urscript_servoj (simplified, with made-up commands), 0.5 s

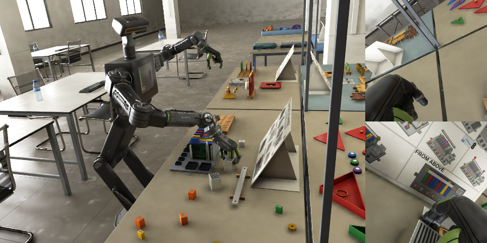R joints 69 44 -90 85 41 -55 68, 592 -256 50, 0 0 -100, 99 -17 0, 37, tips 15 22 124, 23 74 125, 6 74 125, -10 40 64, -21 39 57. L joints 97 96 -72 122 77 -85 44, 379 450 336, 0 -1 -100, -94 -34 0, 35, tips 15 -12 124, 15 -81 126, 6 -43 74, -10 -41 66, -22 -39 59. Torso joints 460. Base. Camera 855 -1504 756, -33 87 -36, 94 32 -10
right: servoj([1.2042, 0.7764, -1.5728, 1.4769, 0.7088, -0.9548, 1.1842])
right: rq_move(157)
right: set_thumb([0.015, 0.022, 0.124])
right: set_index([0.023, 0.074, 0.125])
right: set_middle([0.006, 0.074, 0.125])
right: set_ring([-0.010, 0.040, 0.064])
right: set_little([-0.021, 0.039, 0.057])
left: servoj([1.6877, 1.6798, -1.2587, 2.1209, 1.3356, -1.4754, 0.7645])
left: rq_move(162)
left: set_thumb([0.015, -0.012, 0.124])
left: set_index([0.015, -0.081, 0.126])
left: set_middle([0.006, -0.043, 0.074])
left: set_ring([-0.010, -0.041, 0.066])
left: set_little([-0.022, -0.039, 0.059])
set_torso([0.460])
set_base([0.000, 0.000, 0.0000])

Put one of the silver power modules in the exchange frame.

right: servoj([1.2264, 0.8919, -1.5431, 1.6549, 0.7156, -0.9902, 1.1846])
right: rq_move(198)
right: set_thumb([0.017, 0.049, 0.116])
right: set_index([0.023, 0.058, 0.122])
right: set_middle([0.006, 0.059, 0.121])
right: set_ring([-0.010, 0.040, 0.059])
right: set_little([-0.021, 0.040, 0.053])
left: servoj([1.6886, 1.6825, -1.2578, 2.1238, 1.3366, -1.4759, 0.7646])
left: rq_move(163)
left: set_little([-0.021, -0.038, 0.059])
set_base([0.000, 0.000, 0.0001])
